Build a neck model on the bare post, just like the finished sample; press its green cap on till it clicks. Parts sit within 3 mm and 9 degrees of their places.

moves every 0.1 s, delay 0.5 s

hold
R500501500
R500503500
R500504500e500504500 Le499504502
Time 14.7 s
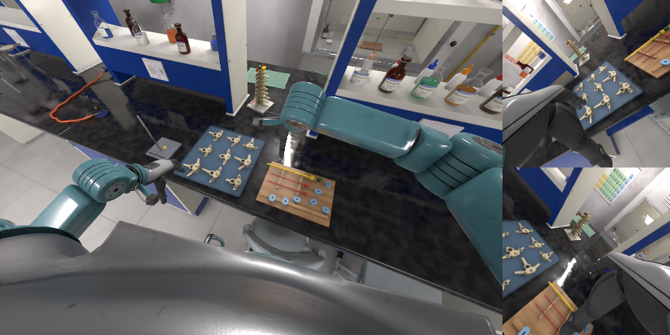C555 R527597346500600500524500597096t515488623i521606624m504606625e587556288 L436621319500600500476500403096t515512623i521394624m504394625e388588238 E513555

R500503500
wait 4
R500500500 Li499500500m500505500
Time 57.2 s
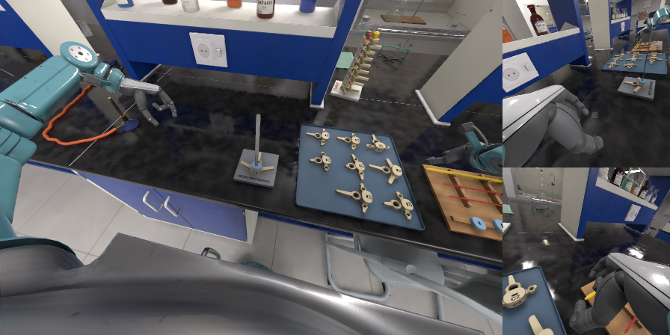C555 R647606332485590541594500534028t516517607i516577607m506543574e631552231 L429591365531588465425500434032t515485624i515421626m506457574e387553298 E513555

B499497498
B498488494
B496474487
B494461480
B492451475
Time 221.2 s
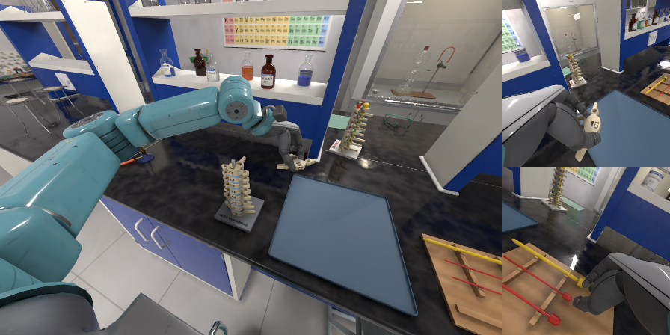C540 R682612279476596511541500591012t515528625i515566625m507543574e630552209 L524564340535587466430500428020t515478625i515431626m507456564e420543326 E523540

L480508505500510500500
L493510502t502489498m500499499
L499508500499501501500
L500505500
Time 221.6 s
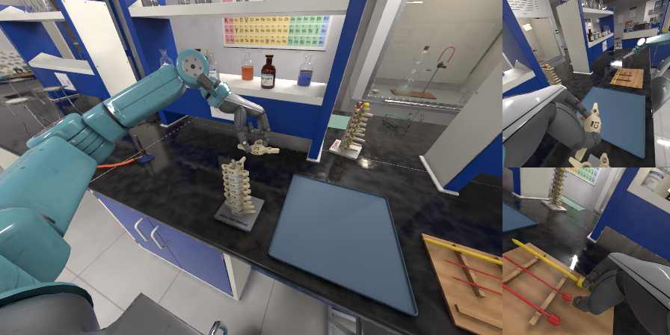C540 R682612279476597511541500591012t515528625i515566625m507543574e630552209 L498558346518587454406501465020t515478625i515431626m507456564e412545322 E523540

hold
hold
hold
hold
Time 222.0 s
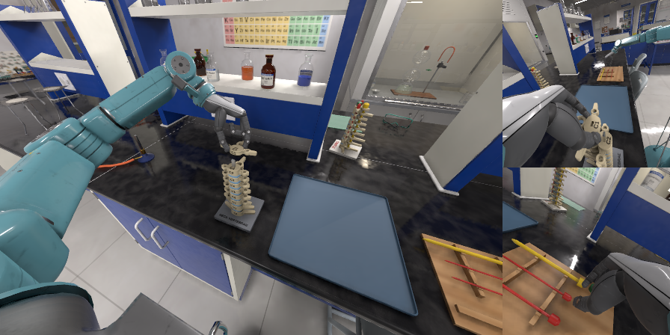C540 R682612279476597511541500591012t515528625i515566625m507543574e630552209 L490561348512587452403501476020t515478625i515431626m507455563e412546322 E523540

hold
R499500501
hold
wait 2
L498499494501499500500
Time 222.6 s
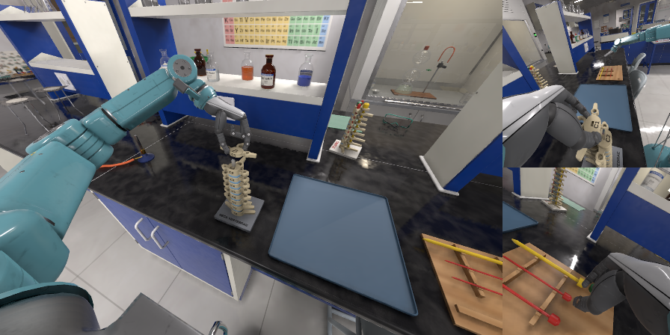C540 R682612279476597511541500591012t515528625i515566625m507543574e630552209 L490562348512587451403500477020t516478625i515431626m507455563e412546322 E523540

L495499489501498500500e485496492
L494499489501497500500e485496492
L496499491
L499503495
L500505498
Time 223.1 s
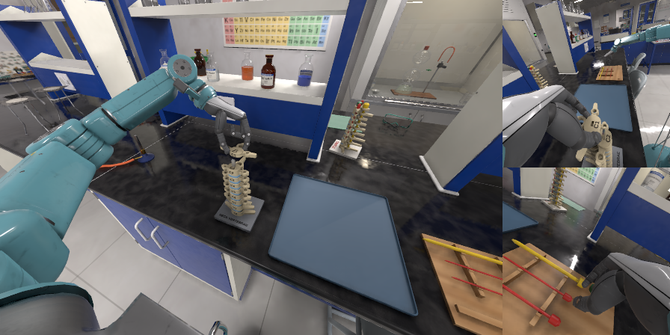C540 R681612279476597511541500591012t515528625i515566625m507543574e630552209 L490562347512587451403500477020t516478625i515431626m507455563e411546322 E523540

L500507500
L500507501
hold
hold
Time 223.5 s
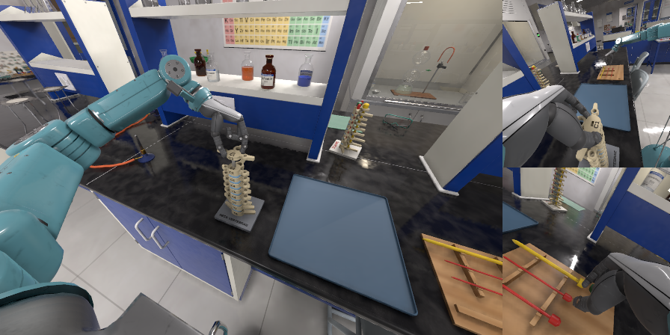C540 R681612279476597511541500591012t515528625i515566625m507543574e630552209 L488562343513587453404500474020t516478625i515431626m507455563e406546319 E523540

hold
R498505501 L500507500
R495510502 L500513501
R492517504 L500513501
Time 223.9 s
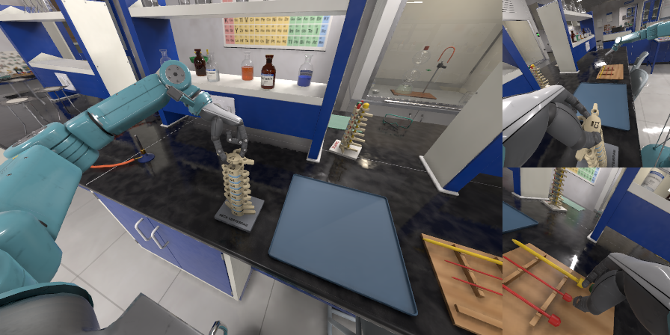C540 R681612279476597511541500591012t515528625i515566625m507543574e630552209 L488565343513587453404500474020t516478625i515431626m507455563e406547319 E523540

R491521504 L500509500
R492520504 L500506500
R495515502
R498511501
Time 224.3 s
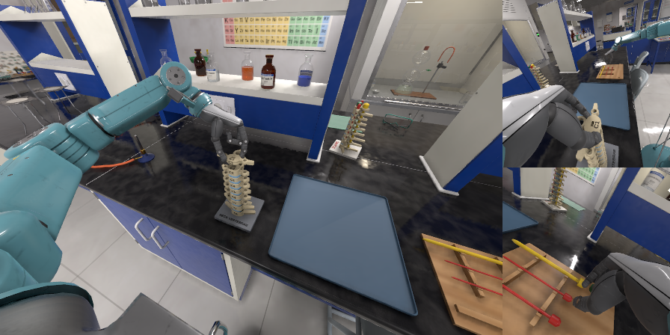C540 R681613279476597511541500591012t515528625i515566625m507543574e630552209 L488567343513587453404500474020t516478625i515431626m507455563e406548319 E523540

R499508500
R500504500
hold
hold
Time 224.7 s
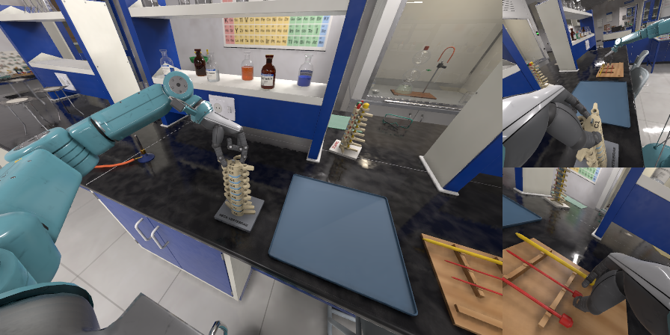C540 R677621281476597511540500591012t515528625i515566625m507543574e629555209 L488570343513587453404501474020t517478625i516431626m507455563e405549318 E523540

R500501500t500506500i501495500 L500501500t500494499i500505499
Lt499500500i500501500
R500501500t500506500i501495500 L500500500501500500500t500501500i500499500
Rt500506500i500495500 L500499500t500502500i500498500
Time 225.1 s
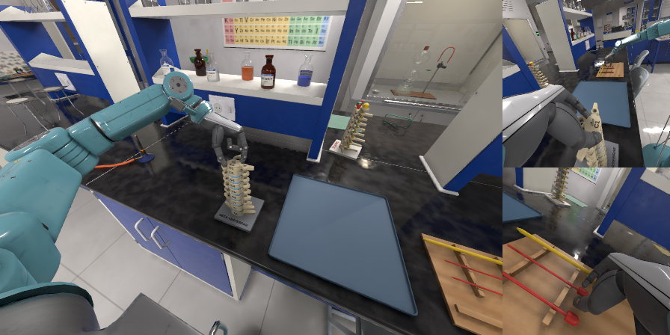C540 R677624281476597511541500591012t515528625i515566625m507543574e629556209 L488570343513587453404501474020t517478625i516431626m507455563e405549318 E523540

Rt500506500i500495500 L500492502t500502500i500498500
Rt500502499i500498499 L498484506t500502500i500497500
Rt501505498i501494498m500500499 L491480521500499500500t499504500i500494500m500501504
R500499500t501509496i502491496m500500497 L481479536500497500500t499502500m500502507
R500491500t501511496i502490496 L465478541500493500500i500497500m500502507
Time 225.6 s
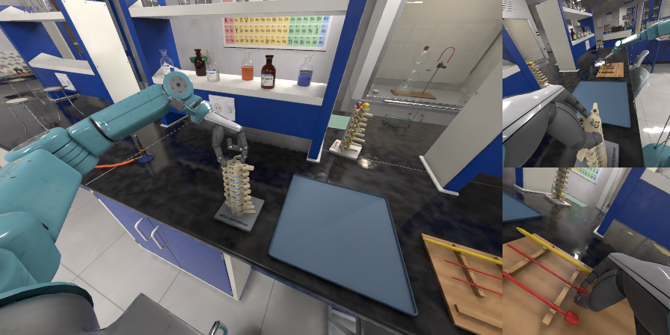C540 R677624281476597511541500591003t515534625i516561626m507543574e629557209 L488570343513587453404501474023t517480625i515430626m507455563e405549318 E523540

R500480500m500500497 L451478537501489501500m500500506
R499467499500499500500m500500497 L445479533501487501500m500500505e488484493
R495460500500497499500m500500497 L448481529501487501500
R485458504500493496500i501490497m500500497 L458484524501490501500
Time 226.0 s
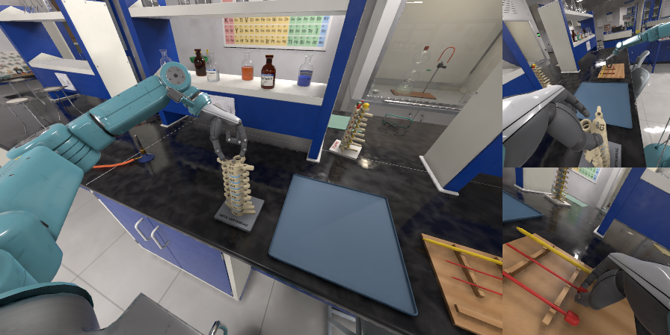C540 R677624281476597511541500591001t515535625i516559625m507543574e629557209 L486563350514588454404501472028t516483625i515425626m507455565e408546321 E523540

R473458508500488493500 L470488518501493501500t499500500
R460457511501483491500m500500497 L482493512500495501500
R452457514501479489500 L490497507500497501500
R448458516501477487500m500500497 L496499503
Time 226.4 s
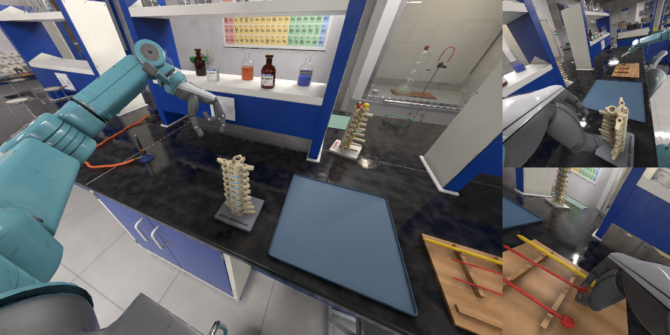C540 R677614281476597510540500592000t515536624i517559625m507544570e630551205 L466554365521588457409501457029t516483625i515423626m507457573e405540319 E523540

R447460517501476487500e501487498
R446460517500476487500e501487505 L500500500
R446458516501477488500m500501498e501491510
R445459517502477488500e501493514
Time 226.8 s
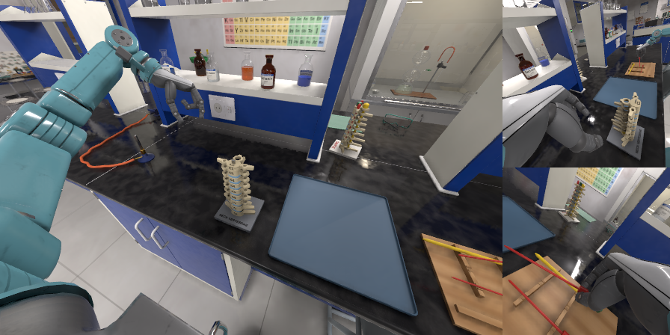C540 R664596284486599507520496598000t515536624i516559625m507544566e630544196 L455550372525588459414500449029t515484625i515423626m507457574e406537319 E523540

R446460518502477488500e502489520
R448460518504477489500e500488523
R449459517505477490500
R448458515507477490500
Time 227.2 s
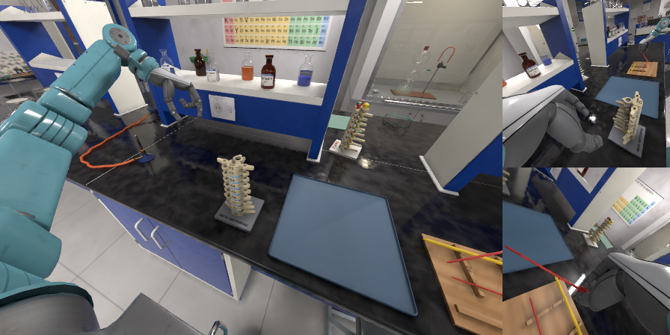C540 R642578291505600506485494599000t515536624i516559625m507544564e630540197 L454549373524588460414500448029t515484625i515423626m507457574e406537319 E523540

R448458514508477491500
R449459513509477492500
R450459513510477493500
R450460513511477493500e492482527
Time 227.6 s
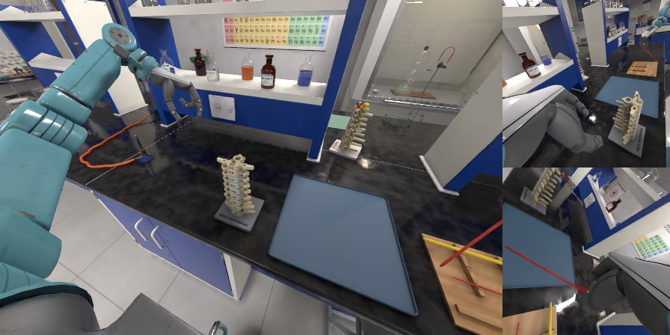C540 R620560299519597515452496588001t515536624i516559625m507545563e630535206 L454549373524588460414500448029t515484625i515423626m507457574e406537319 E523540

R449461514512477494500
R449463514512476494500
R449466514512476494500
R447470516512477496500
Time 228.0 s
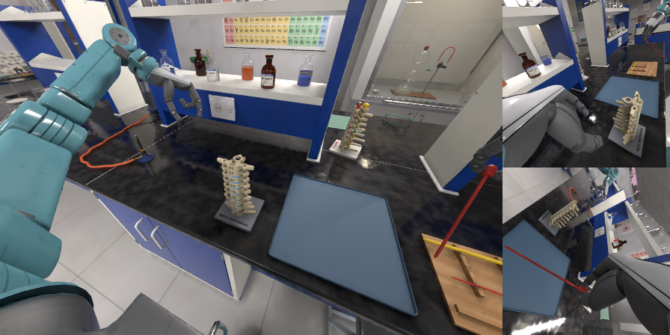C540 R598542306524591534425495566001t515536624i516559625m507545563e628529218 L454550373524588460414500448029t515484625i515423626m507457574e406537319 E523540

R445474518513477498500e481491535
R442480519513476499500e480495534
R440485519513476501500e477500537
R439491519513476503500e476508537
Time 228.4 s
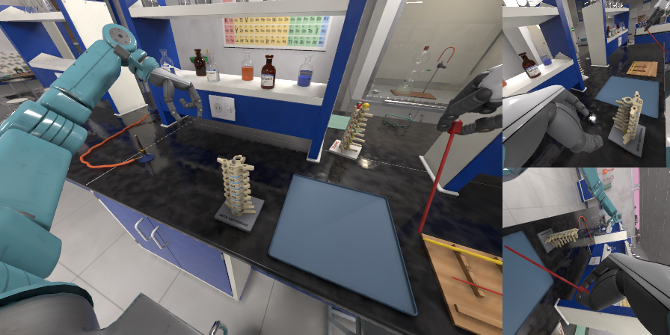C540 R576525313517581556406495535001t515536624i516559625m507545563e623522231 L454550373524588460414500448029t515484625i515423626m507457574e406537319 E523540

R440496519513477504500e474514537
R441500519513477505500e470518538
R441502520513477506500e464519538
R440503520513477506500
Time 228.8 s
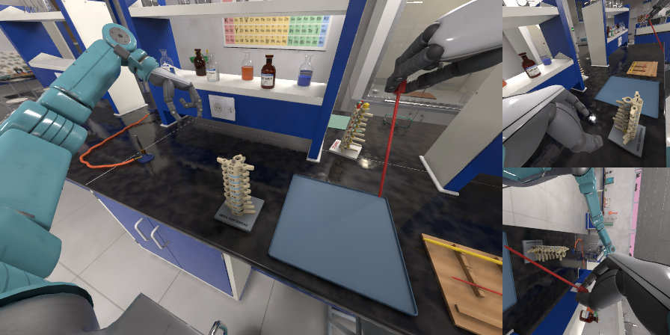C540 R551515321497569573400496500001t515536624i516559625m507545562e614520247 L454549373524588460414500448029t515484625i515423626m507457574e406537319 E523540

R439501520513477506500
R439501521513477506500
R442500522512479505500e440498524
R451501518511482504500e448486514
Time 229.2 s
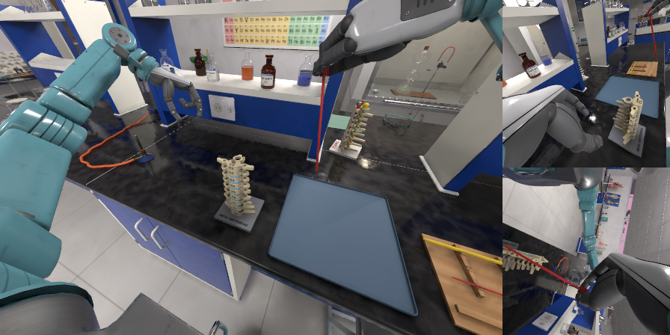C540 R524513330466553578407493464001t515536624i516559625m507545562e601526263 L454550373524588460414500448029t515484625i515423626m507457574e406537319 E523540

R464501514509487504500e456486508
R479506508505493503500e475493504
R491513504503497501500e493502501
R499516502e505504501
